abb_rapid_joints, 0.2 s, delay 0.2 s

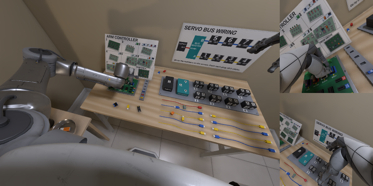R joints 56 94 -43 97 -71 59 -166, 584 -366 389, -5 29 -95, 99 17 0, 104, tips 9 -10 133, 25 112 135, 6 113 135, -11 113 131. L joints 60 58 -91 114 21 -63 99, 633 214 53, 4 0 -100, -100 -7 -4, 0, tips 17 -38 134, 18 -61 135, 7 -48 68, -11 -47 60. Torso joints 754. Base. Head 14 54. Camera 126 17 642, 56 14 -82, 25 -97 0
T_ROB_R: MoveAbsJ [55.5,93.8,-43.3,97.1,-70.7,58.6,-166.2], vmax, fine, tool0;
T_ROB_R: g_MoveTo 103.7;
T_ROB_R: Set_thumb [8.8,-9.9,133.1];
T_ROB_R: Set_index [24.9,112.3,134.9];
T_ROB_R: Set_middle [6.5,112.7,135.3];
T_ROB_R: Set_ring [-11.4,113.1,131.3];
T_ROB_L: MoveAbsJ [59.9,58.4,-91.2,114.0,20.9,-62.8,98.8], vmax, fine, tool0;
T_ROB_L: g_MoveTo 0.2;
T_ROB_L: Set_thumb [16.5,-38.3,134.3];
T_ROB_L: Set_index [18.2,-61.1,135.4];
T_ROB_L: Set_middle [7.1,-48.4,68.0];
T_ROB_L: Set_ring [-11.3,-46.8,60.2];
Set_torso [753.8];
Set_base [0.0,0.0,0.0];
Set_head [14.3,54.4];

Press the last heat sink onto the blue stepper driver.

T_ROB_R: Set_middle [6.5,112.7,135.4];
T_ROB_L: MoveAbsJ [59.0,57.9,-91.2,113.3,19.9,-62.9,99.3], vmax, fine, tool0;
T_ROB_L: g_MoveTo 0.0;
T_ROB_L: Set_thumb [18.3,-53.2,130.0];
T_ROB_L: Set_index [20.2,-46.5,129.4];
T_ROB_L: Set_middle [7.1,-48.1,67.6];
T_ROB_L: Set_ring [-11.3,-46.9,60.2];
Set_base [0.0,0.1,0.0];
Set_head [14.4,54.4];
